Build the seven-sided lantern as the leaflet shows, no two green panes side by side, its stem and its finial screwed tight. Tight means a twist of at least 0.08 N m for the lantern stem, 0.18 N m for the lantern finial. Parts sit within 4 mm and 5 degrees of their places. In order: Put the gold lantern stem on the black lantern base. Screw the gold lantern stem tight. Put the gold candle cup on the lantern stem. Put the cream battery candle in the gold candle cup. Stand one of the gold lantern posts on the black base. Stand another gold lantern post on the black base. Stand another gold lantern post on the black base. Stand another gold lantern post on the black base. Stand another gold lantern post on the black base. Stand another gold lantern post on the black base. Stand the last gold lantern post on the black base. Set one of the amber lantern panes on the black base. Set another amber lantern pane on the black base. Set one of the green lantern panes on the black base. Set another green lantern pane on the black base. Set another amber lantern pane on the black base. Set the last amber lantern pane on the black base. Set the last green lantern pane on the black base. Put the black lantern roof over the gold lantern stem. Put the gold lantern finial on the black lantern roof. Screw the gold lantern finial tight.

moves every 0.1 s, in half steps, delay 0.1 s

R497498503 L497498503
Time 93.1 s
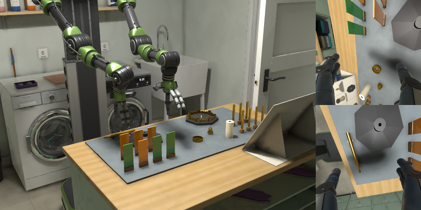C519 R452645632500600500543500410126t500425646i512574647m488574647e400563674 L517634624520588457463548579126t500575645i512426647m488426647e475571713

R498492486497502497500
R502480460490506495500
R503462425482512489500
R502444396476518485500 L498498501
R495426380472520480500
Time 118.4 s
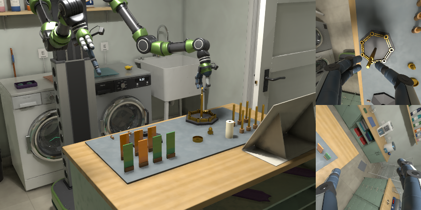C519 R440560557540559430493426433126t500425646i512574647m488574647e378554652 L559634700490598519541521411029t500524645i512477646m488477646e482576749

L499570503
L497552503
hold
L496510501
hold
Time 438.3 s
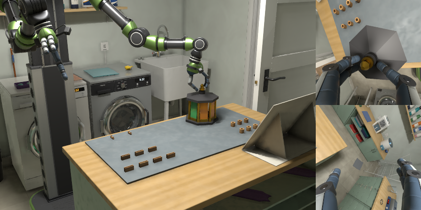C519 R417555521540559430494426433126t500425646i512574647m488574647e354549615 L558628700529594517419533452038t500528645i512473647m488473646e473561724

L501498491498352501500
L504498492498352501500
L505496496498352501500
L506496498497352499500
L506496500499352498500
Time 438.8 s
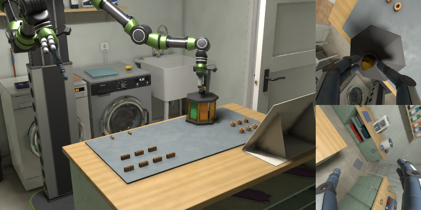C519 R417555521540559430494426433126t500425646i512574647m488574647e354549615 L559628699499594533501533406038t500528645i512473647m488473646e476557722

L507496502499352498500
L507496502499352498500
L508496504497360499500
L505496503497398499500
L501498502499444498500
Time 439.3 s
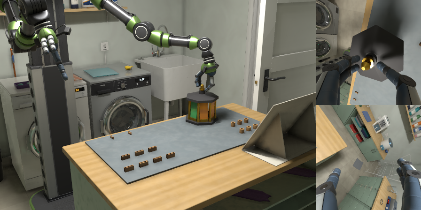C519 R417555521540559430494426433126t500425646i512574647m488574647e354549615 L561628700474594520574533441038t500528645i512473647m488473646e480553722

hold
hold
hold
hold
Lt500495500i500506499m500504500
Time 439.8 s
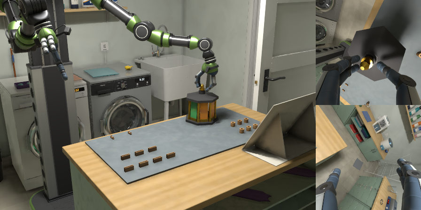C519 R417555521540559430494426433126t500425646i512574647m488574647e353549615 L561628699473595518579533448038t500528645i512473647m488473646e480552722

hold
Lt500495500m500504500
Lt500495500i500504500m500504500
Lt500495500i500504500m500504500
Lt500495500i500504500m500504500
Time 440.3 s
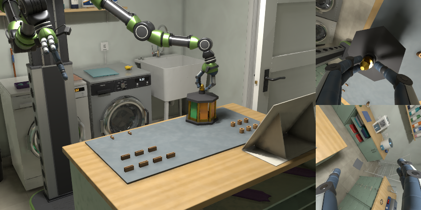C519 R417555521540559430494426433126t500425646i512574647m488574647e354549615 L561628699473595518579533448024t500520645i512480646m488478646e480553722

Lt500495500i500504500m500504500
Lt500499500i500504500m500504500
L494496500500512500500t500501500i500499500m500504500
L491496499500534500500m500504500
L489496497500568500500t500495498i500503499m500501499
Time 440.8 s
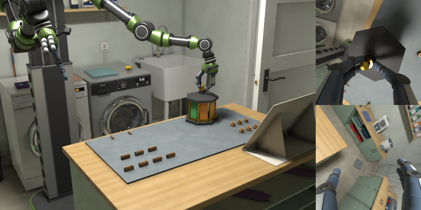C519 R417555521540559430494426433126t500425646i512574647m488574647e354549615 L560628699475594521573533440020t500519646i512481647m488484646e479553722

L486496496500604500500t500488495i500509497m500506497
L486496496500632500500t500487495i500510497m500506497
L484496497500648500500t500487495i500510496m500508497
L483496499498652501500t500486495i500512496m500509497
L484496501498654501500t500484494i500513495m500511496
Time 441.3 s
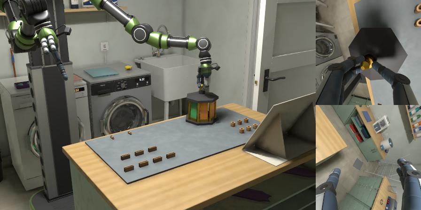C519 R417556521540559430494426433126t500425646i512574647m488574647e353549615 L559628699499594533505534406015t500516644i512483646m488484646e476557722

L484496503498654501500t500483492i500515494m500513495
L485498507498654501500t500482492i500516494m500514495
L486498509501654502500
L489498510501654502500t500483493
L489496512501654502500
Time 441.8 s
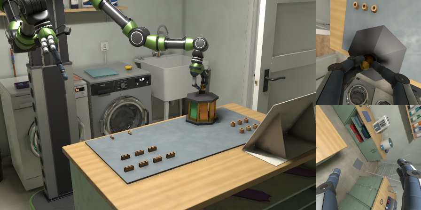C519 R417555521540559430494426433126t500425646i512574647m488574647e354549615 L558628700529594517419534452015t500515644i512483646m488484646e472561723

L492496513501654502500
L496496514501654502500
L498496513501654502500
L499496511501654502500
L503498510503654501500
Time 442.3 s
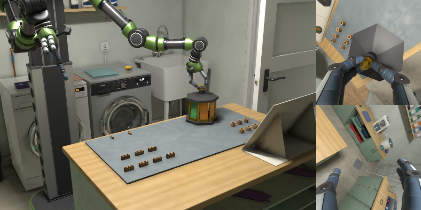C519 R417555522540559430494426433126t500425646i512574647m488574647e354549615 L558628702527594479425534557014t500515644i512483647m488485646e472562725

L504498507503656501500
L506498504502656499500
L505498503502656499500
L504498501502656499500i500517493m500514494
L504498499502656499500
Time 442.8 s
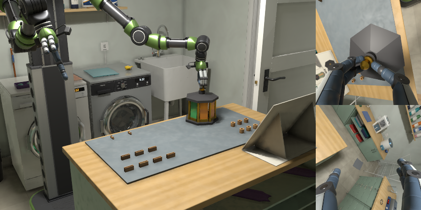C519 R417555521540559430494426433126t500425646i512574647m488574647e354549615 L560628702494594467516533593014t500515644i512482647m488485646e476558725

L503498495502656499500
L501498496501630497500
L497498499501584497500
L494498502501542497500
Lt500484494i500519492
